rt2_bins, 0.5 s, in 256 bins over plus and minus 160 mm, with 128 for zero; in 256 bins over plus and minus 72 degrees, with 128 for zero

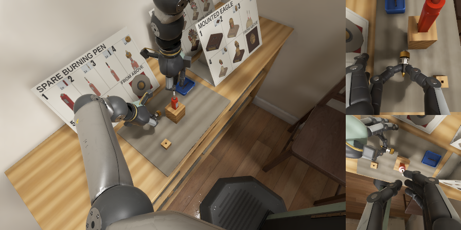R 558 -23 228, 3 -6 -100, 42 -90 7, 4, tips 0 -12 145, 23 9 147, 0 10 147, -23 9 147. L 606 69 76, 2 -51 -86, -99 8 -7, 5, tips 0 13 145, 23 -81 144, 0 -10 146, -23 -84 142. Base. Camera 266 284 717, 37 -37 -85, -75 -66 -5

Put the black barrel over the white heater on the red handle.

0 128 128 128 128 128 128 248 128 128 128 128 128 128 128 128 128 128 128 128 128 126 132 128 128 128 255 128 128 128 128 130 129 128 128 128 128 131 129 128 128 128
